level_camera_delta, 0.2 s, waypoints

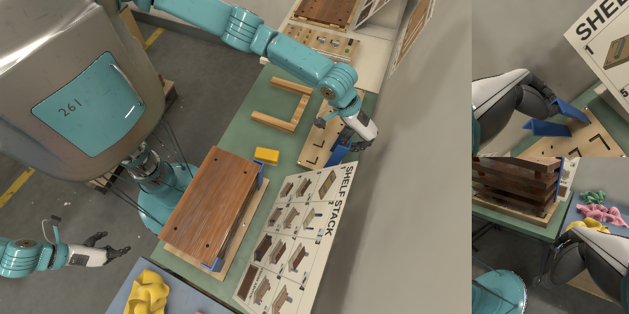R -422 754 98, 11 87 49, 87 15 -48, 49, tips 15 4 124, 15 92 126, 6 43 72. L 293 627 342, 0 100 0, -89 0 45, 6, tips 16 -35 124, 21 -56 125, 4 -55 125. Base. Camera 808, -6 89 45, 100 6 0

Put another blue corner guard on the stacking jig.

R500500500500500500499t500500500i500500500m500500500 L500500500500500500494t500497500i500504500m500504500
